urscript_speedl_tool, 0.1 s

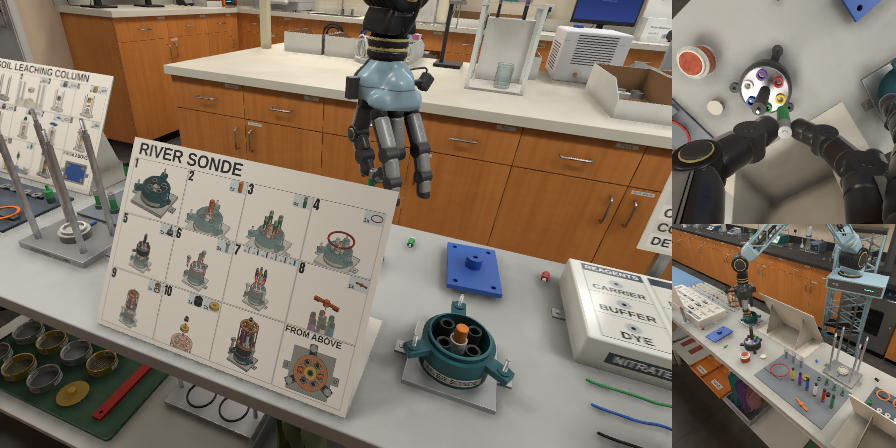R 79 258 625, 0 100 0, 51 0 -86, 8, tips 0 -16 176, 30 95 176, 0 15 178, -30 95 176. Base. Camera 480, 3 51 86, 100 -6 0

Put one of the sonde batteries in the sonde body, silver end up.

speedl(in_tool([0.087, 0.196, 0.021, 0.01, -0.04, 0.11]), a=5)
rq_move(255)
set_thumb([0.000, 0.000, 0.000])
set_index([0.000, 0.000, 0.000])
set_middle([0.000, 0.000, 0.000])
set_ring([0.000, 0.000, 0.000])
set_base([0.000, 0.000, 0.00])
